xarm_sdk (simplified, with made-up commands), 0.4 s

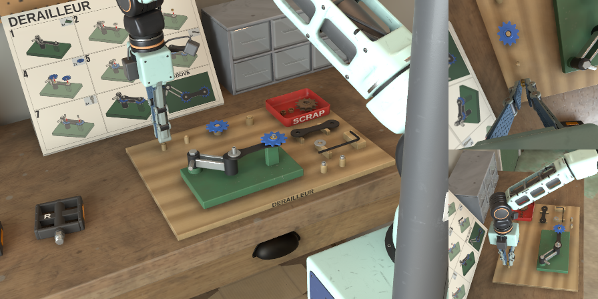R 622 197 939, 0 0 -100, -100 0 0, 12. Base. Camera -425 452 1555, 79 -29 -53, -40 -91 -9
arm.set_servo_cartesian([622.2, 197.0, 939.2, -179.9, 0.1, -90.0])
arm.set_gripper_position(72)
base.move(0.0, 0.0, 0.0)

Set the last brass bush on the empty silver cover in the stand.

arm.set_servo_cartesian([571.1, 174.4, 980.6, -179.9, 0.1, -90.0])
arm.set_gripper_position(49)
base.move(0.0, -0.1, 0.0)
